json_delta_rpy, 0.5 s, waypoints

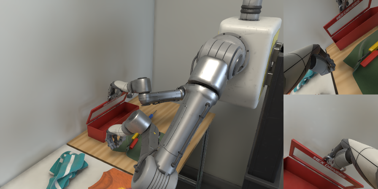R 694 4 996, 53 0 -85, 85 1 53, 0, tips 19 51 133, 27 58 136, 6 50 133, -11 51 130. L 495 217 886, 14 0 -99, -99 0 -14, 0, tips 18 -47 134, 25 -56 136, 6 -53 135, -11 -56 131. Base. Camera -85 913 1570, 49 -77 -42, -84 -54 1

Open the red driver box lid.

{"right": {"position": {"x": 64.0, "y": 1.5, "z": 17.8}, "rotation": {"roll": 0.1, "pitch": -3.4, "yaw": -0.1}, "thumb": {"thumb_x": 0.9, "thumb_y": 12.9, "thumb_z": -5.3}, "index": {"index_x": -4.1, "index_y": -13.1, "index_z": -5.1}, "middle": {"middle_x": 0.1, "middle_y": 0.5, "middle_z": 0.1}, "ring": {"ring_x": 0.0, "ring_y": 1.0, "ring_z": -0.1}}, "left": {"position": {"x": -0.3, "y": 0.0, "z": 0.2}, "thumb": {"thumb_x": 0.7, "thumb_y": -11.5, "thumb_z": -4.8}, "index": {"index_x": -2.2, "index_y": 8.8, "index_z": -3.2}, "middle": {"middle_x": 0.4, "middle_y": 1.9, "middle_z": -1.2}, "ring": {"ring_x": 0.0, "ring_y": 0.1, "ring_z": 0.0}}}
